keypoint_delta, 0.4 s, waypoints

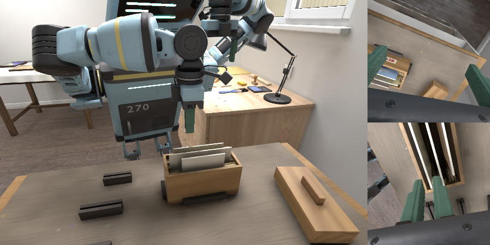R 14 251 444, 0 100 0, 13 0 -99, 13. L 114 124 687, 0 100 0, 93 0 36, 110. Base. Camera 473, 0 48 88, 100 0 0

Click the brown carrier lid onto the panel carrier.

R500500499500500501500500501 L500500500 B500503388
